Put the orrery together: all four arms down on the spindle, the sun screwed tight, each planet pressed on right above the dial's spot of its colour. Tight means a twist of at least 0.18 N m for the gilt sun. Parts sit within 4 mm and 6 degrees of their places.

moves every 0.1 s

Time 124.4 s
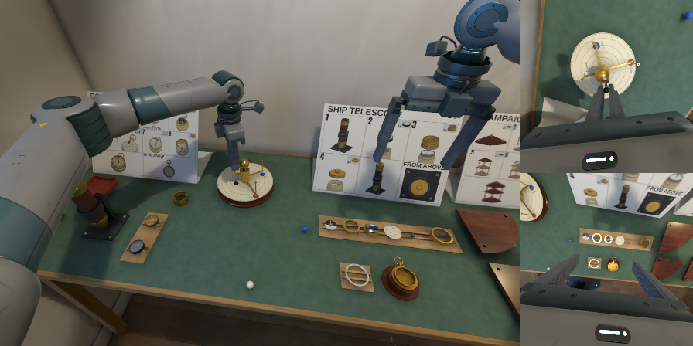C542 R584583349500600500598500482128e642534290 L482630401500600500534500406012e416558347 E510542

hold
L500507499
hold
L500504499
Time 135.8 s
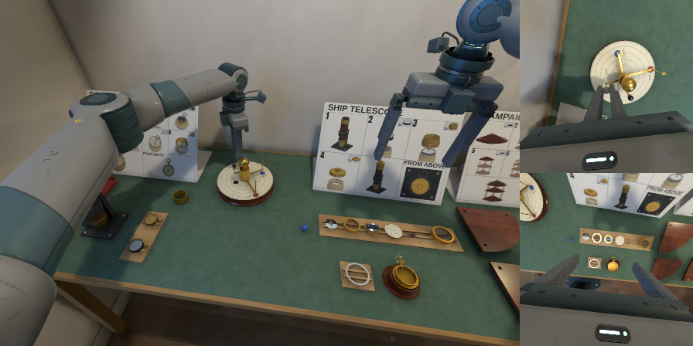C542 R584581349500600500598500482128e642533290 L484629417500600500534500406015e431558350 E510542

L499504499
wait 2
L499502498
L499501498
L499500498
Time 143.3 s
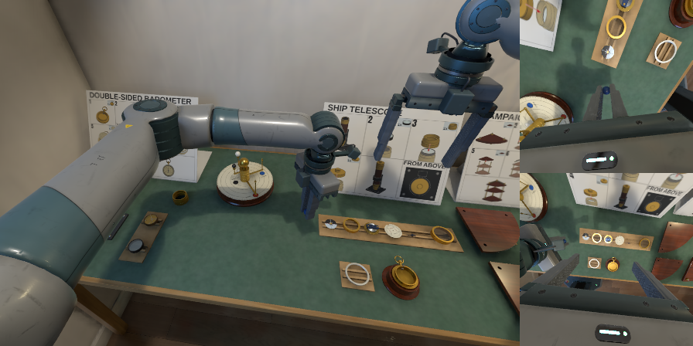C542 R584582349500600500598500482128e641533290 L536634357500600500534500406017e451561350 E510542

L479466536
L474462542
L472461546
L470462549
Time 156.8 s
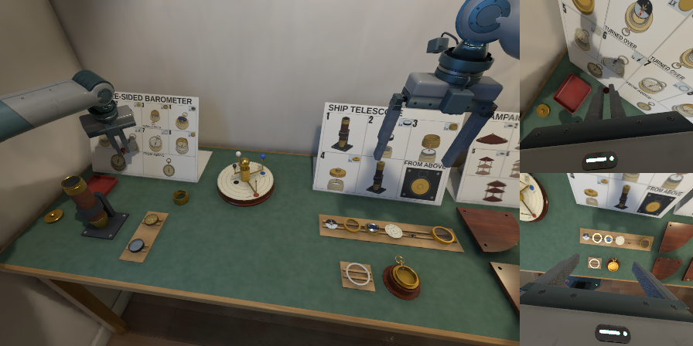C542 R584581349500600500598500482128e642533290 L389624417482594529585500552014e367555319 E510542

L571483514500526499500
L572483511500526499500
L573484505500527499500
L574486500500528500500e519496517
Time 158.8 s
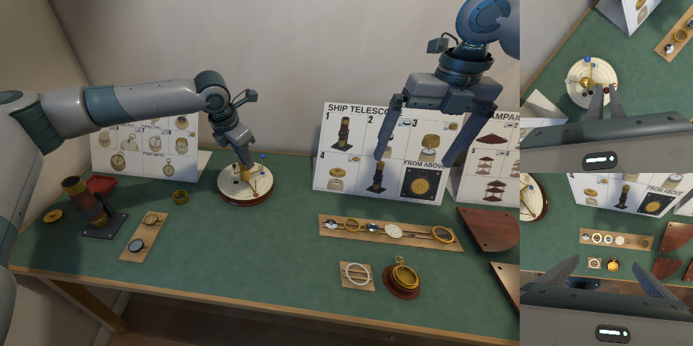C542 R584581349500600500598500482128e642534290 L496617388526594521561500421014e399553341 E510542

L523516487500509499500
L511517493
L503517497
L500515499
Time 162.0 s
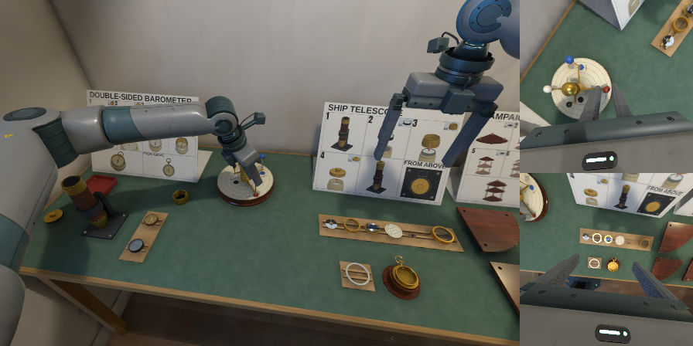C542 R584581349500600500598500482128e642533290 L500630386528594520557500418027e402561342 E510542

L500497499
L500488499
L501476499499500501500e505486503
L507463497498500503500e514477507
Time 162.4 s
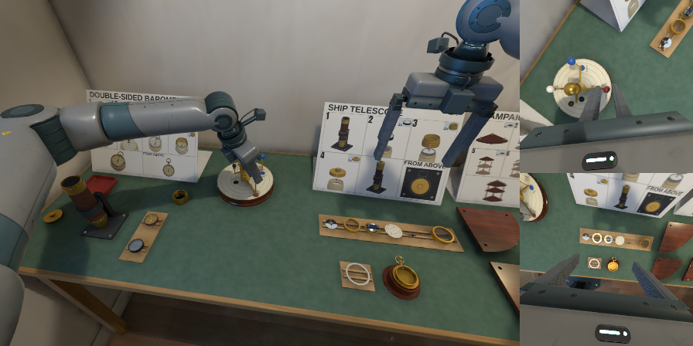C542 R584581349500600500598500482128e642534290 L500626386528594519557500418027e402560342 E510542

Re499501501 L515456494496500506534e527469512
L529460489493500510500e550469518
L541467484490500514500e571469521
L548476481488500517500e585473520
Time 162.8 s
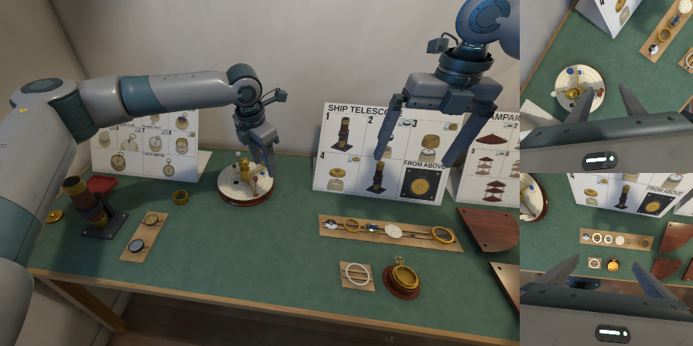C542 R584581349500600500598500482128e642533290 L510614383518598512557500418061e414550347 E510542

L549482480488500518500e589477515
L540486483490500515500
L529490487493500511500
L516494493
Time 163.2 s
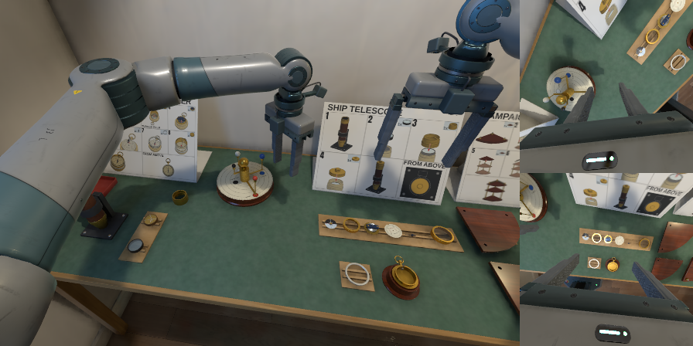C542 R584581349500600500598500482128e641533290 L522610378501600501557500418061e438543350 E510542

hold
hold
hold
hold
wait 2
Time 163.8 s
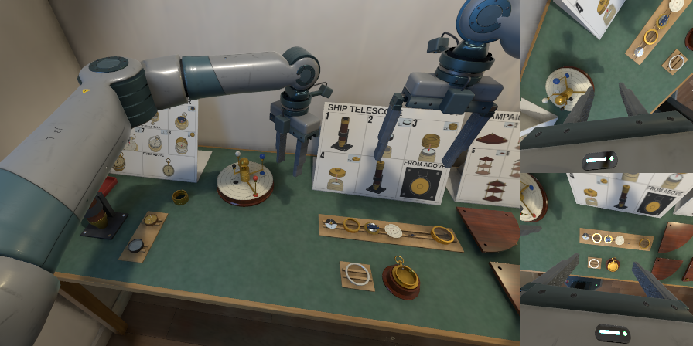C542 R584581349500600500598500482128e642533290 L523610377500600500557500418061e442543350 E510542

hold
L497500499
hold
hold
hold
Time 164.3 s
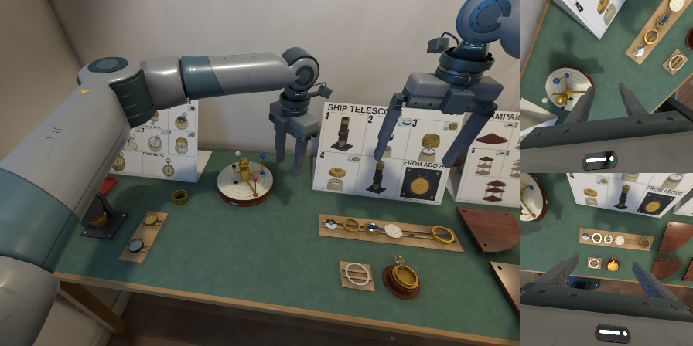C542 R584581349500600500598500482128e642533290 L523610377500600500557500418061e442543350 E510542

hold
hold
hold
hold
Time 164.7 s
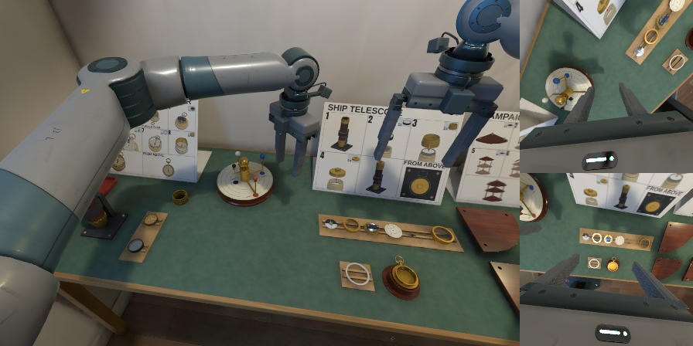C542 R584581349500600500598500482128e642533290 L523610377500600500557500418061e442543350 E510542

hold
hold
hold
hold
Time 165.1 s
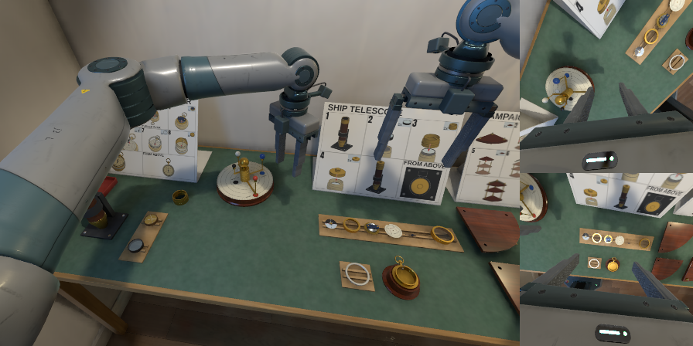C542 R584581349500600500598500482128e642533290 L523610377500600500557500418061e442543350 E510542

done
